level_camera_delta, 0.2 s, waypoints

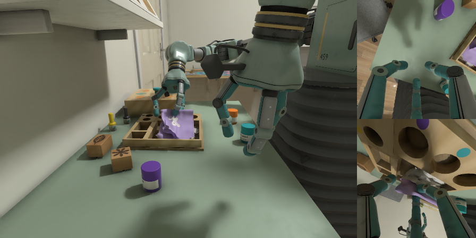R -20 195 584, -7 73 -68, 100 0 -10, 33, tips 0 -56 147, 8 4 146, -8 4 146. L 106 141 289, -12 98 13, -80 -17 57, 42, tips 0 29 146, 26 -15 147, -25 -15 146. Base. Camera 261, -1 35 94, 100 3 0

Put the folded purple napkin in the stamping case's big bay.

R500500500499500500511t500500500i508505499m492505499 L500500500500500500499t500501501i501500500m499500501 B500500500
